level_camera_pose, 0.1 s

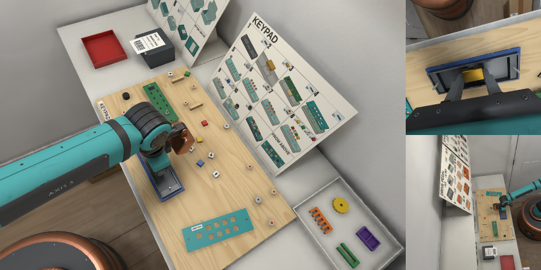R -88 678 267, 0 100 0, -51 0 86, 43. Camera 721, 6 87 48, 100 -7 0
R478670317500600500449500586043

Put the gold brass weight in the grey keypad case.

R478670317500600500449500586057
